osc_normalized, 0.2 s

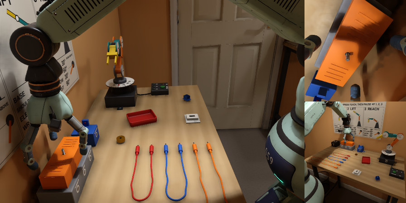R 619 56 103, 8 0 -100, 100 -2 8, 108, tips 0 -62 147, 54 31 147, -54 31 147. Base. Camera 371 509 433, 3 -90 -43, -100 0 -6

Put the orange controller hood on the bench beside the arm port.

[-0.001, 0.000, -0.054, 0.000, 0.000, 0.000, -0.52, 0.000, 0.000, 0.000, 0.000, 0.000, 0.000, 0.000, 0.000, 0.000, 0.000, 0.000, 0.000]
